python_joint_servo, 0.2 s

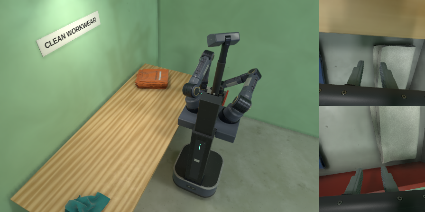R joints 1 77 30 97 -93 50 2, 451 4 777, 15 0 -99, 99 0 15, 37. L joints -18 64 -26 109 33 4 62, 452 175 777, 15 0 -99, 99 -1 15, 33. Torso joints 580. Base. Camera -1249 -138 2184, 66 32 -68, 43 -90 -1
right.servo_j([0.024, 1.348, 0.529, 1.695, -1.618, 0.872, 0.030])
right.gripper.move(0.037)
left.servo_j([-0.311, 1.114, -0.449, 1.895, 0.581, 0.065, 1.085])
left.gripper.move(0.033)
torso.move(0.580)
base.move(0.000, 0.000, 0.000)

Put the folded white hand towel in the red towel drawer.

right.servo_j([0.039, 1.328, 0.570, 1.672, -1.490, 0.914, -0.087])
right.gripper.move(0.033)
left.servo_j([-0.390, 1.107, -0.538, 1.872, 0.586, 0.211, 1.115])
